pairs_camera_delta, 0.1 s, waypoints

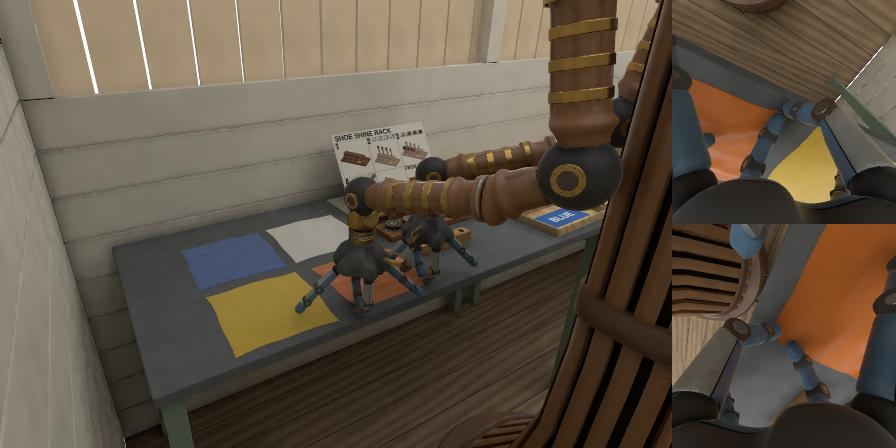R 234 135 1173, 1 91 42, -23 -41 88, 15, tips 0 -18 179, 144 0 159, -1 17 178, -146 0 158. L 59 196 1049, 1 90 43, 22 41 -88, 4, tips 0 12 178, 146 0 157, 0 -11 179, -146 0 157. Base. Camera 640, -1 -91 -42

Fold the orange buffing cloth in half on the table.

R: position x=+2 y=-3 z=-3 rotation rx=-0.1 ry=-0.6 rz=-0.4 grip=+8 thumb thumb_x=+0 thumb_y=-5 thumb_z=+2 index index_x=+2 index_y=+0 index_z=-2 middle middle_x=+0 middle_y=+1 middle_z=+1 ring ring_x=+0 ring_y=+0 ring_z=+0 | L: position x=+1 y=-3 z=-4 rotation rx=-1.0 ry=+0.2 rz=-0.4 grip=-3 thumb thumb_x=+0 thumb_y=-1 thumb_z=+0 index index_x=+0 index_y=+0 index_z=+0 middle middle_x=+1 middle_y=+3 middle_z=-2 ring ring_x=+0 ring_y=+0 ring_z=+0 | base forward=+0 left=+0 turn_left=+0.0
